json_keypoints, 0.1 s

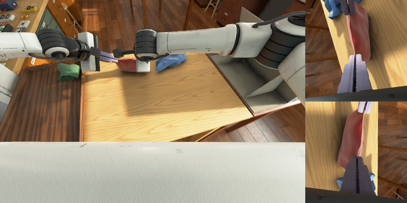R 593 63 125, 65 18 -74, 75 0 66, 2. L 595 186 124, 61 -35 -71, -76 1 -65, 3. Base. Head 0 60. Camera 137 0 510, 50 0 -87, 0 -100 0
{"right": {"points": [515.0, 41.2, 213.4, 584.5, 63.2, 117.4, 601.4, 63.1, 132.2]}, "left": {"points": [521.8, 228.0, 209.9, 586.1, 185.8, 117.1, 603.2, 185.7, 131.8]}, "base": [0.0, 0.0, 0.000], "head": [0.001, 1.046]}

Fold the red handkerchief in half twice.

{"right": {"points": [497.0, 41.1, 200.4, 567.4, 63.2, 105.2, 582.5, 63.1, 118.4]}, "left": {"points": [503.9, 228.8, 197.0, 569.1, 186.8, 105.0, 584.3, 186.6, 118.0]}, "base": [0.0, -0.1, 0.000]}
